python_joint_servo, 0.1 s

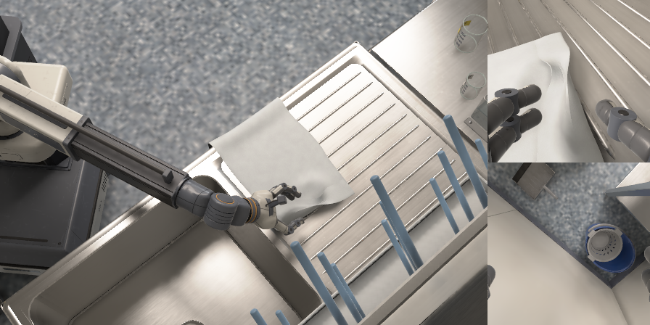R joints -18 109 225 0 -109 -72, 629 23 1023, 0 0 -100, 0 100 0, 126, tips 0 -75 146, 12 74 147, -12 74 147. L joints 65 94 263 -42 -62 137, 258 964 949, -32 71 -62, 94 29 -16, 47, tips 0 32 146, 12 -32 147, -12 -31 147. Torso joints 548. Camera 808 888 2418, -41 -4 -91, -9 100 0
right.servo_j([-0.321, 1.903, 0.225, 0.000, -1.904, -1.250])
right.gripper.move(0.126)
right.move_thumb(0.000, -0.075, 0.146)
right.move_index(0.012, 0.074, 0.147)
right.move_middle(-0.012, 0.074, 0.147)
left.servo_j([1.139, 1.636, 0.263, -0.735, -1.079, 2.390])
left.gripper.move(0.047)
left.move_thumb(0.000, 0.032, 0.146)
left.move_index(0.012, -0.032, 0.147)
left.move_middle(-0.012, -0.031, 0.147)
torso.move(0.548)

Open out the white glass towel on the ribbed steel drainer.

left.servo_j([1.138, 1.600, 0.263, -0.830, -1.015, 2.440])
left.gripper.move(0.041)
left.move_thumb(0.000, 0.028, 0.145)
left.move_index(0.012, -0.028, 0.147)
left.move_middle(-0.012, -0.029, 0.146)
